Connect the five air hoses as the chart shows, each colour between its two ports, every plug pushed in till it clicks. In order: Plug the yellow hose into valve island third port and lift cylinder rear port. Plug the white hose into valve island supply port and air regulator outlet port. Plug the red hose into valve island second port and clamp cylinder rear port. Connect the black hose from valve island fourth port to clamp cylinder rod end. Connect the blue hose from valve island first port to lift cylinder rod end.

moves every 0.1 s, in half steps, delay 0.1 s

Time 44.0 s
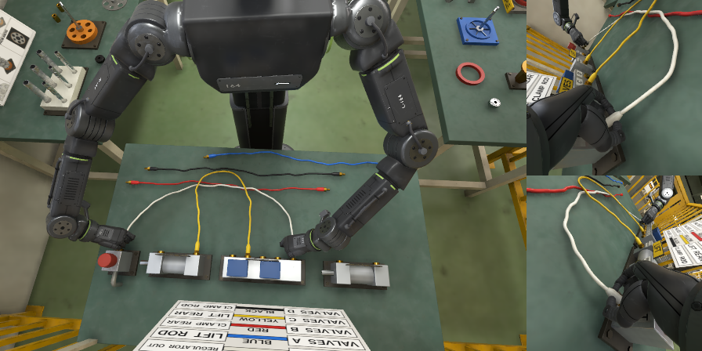C570 R385729277499598482600500494003t515528590i516549592m505538553r492536547l482535543e389652344 L523730271500598481600500500003t515472591i516451590m505462553r491464547l481464543e590652326

L499498492
hold
L501498498
Li501507496
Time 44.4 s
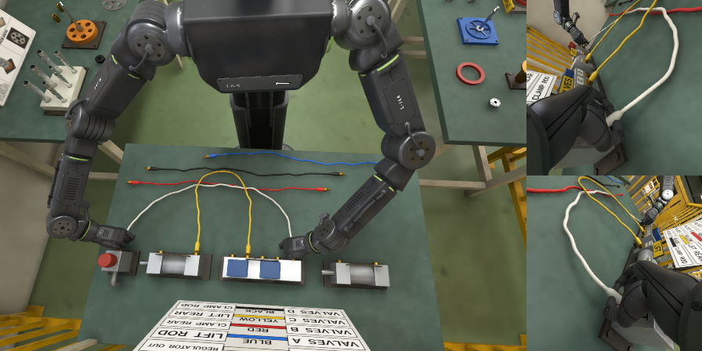C570 R385729277499598482600500494003t515528590i516549592m505538553r492536547l482535543e389652344 L523730270500598481600500500003t516472590i516450592m505462553r491464547l482464543e589652325

hold
hold
L501494498493500499500e505492497
L501490498487500500500
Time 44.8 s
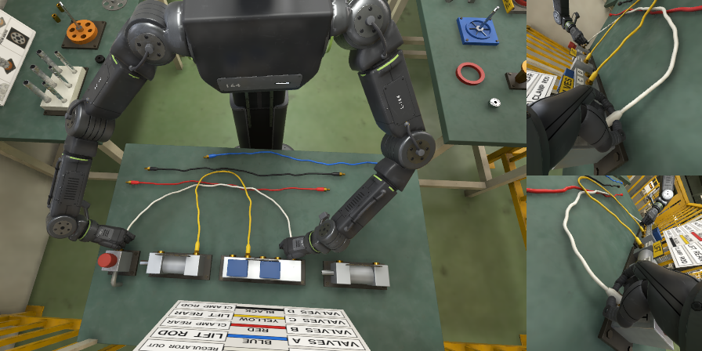C570 R385729277499598482600500494003t515528590i516549592m505538553r492536547l482535543e389652344 L523731270500598480600500500003t516472589i516450591m505462553r491464547l482464543e589652325

L501488496487500500500
L502488494492500501500
hold
L501494496
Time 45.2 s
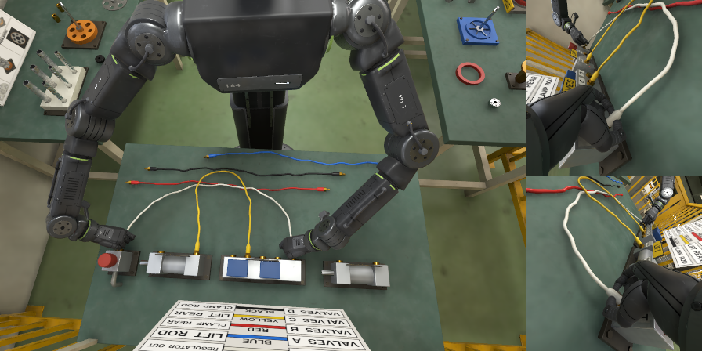C570 R385729277499598482600500494003t515528590i516549592m505538553r492536547l482535543e389652344 L523729269500597475600500500003t516472589i516450591m505462553r491464547l482464543e590651325

hold
hold
R502496501494500501500t501514492i502487491r500500501l500500501 L501494498492500501500t500487494i502512493m500500501l500501500
R503492500489500501500t502522487i504480485m500500501 L501494498483502499500t501480488i504519486r500500501
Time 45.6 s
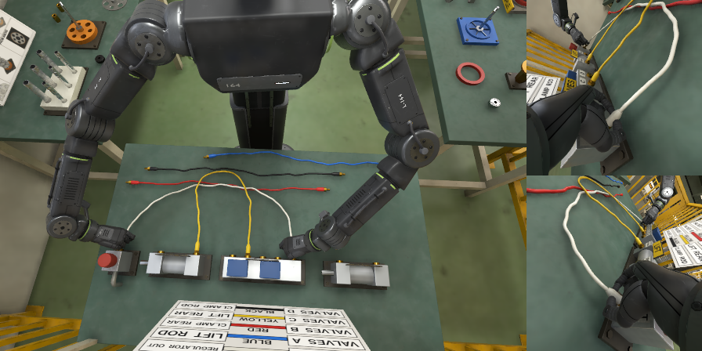C570 R385729277499598481600500494003t515528590i516549592m505538553r492536547l482535543e388652344 L523729269500596473600500500003t516472589i515451591m505462553r491464547l482465543e591651326

R503492500483500502500t503523485i504479483 L503496500483502499500t502478486i505521484
R503490497479498501500t503524485i504478483m500500499r499500499 L503496500487502500500t501478486i505522484r500499500
R501492496474496500500i505477482m500500499l500500499 L503496497486504502500m500500499
R499492494470494502500 L502496494480508502500
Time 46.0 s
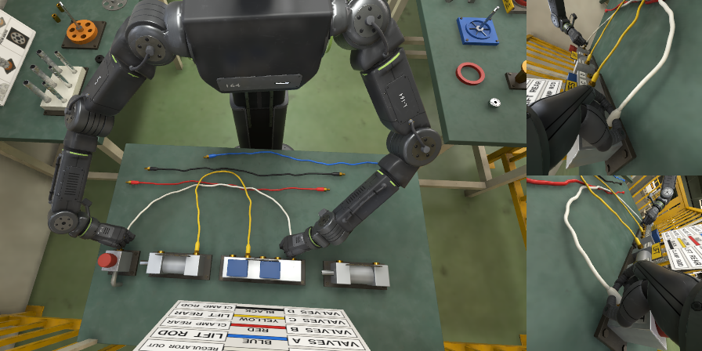C570 R385728277499596471600500495002t516529590i516549592m505538553r491536547l482535543e387653349 L523729269500594465600499498001t516470589i515451591m505462553r491464548l481465543e592651327

R499492494468490502500 L505496491473512501500r500500499
R498494493463488501500 L503496490468514502500
R499496492462488500500 L504496488465514502500
R498498490459488500500 L503496487463514504500
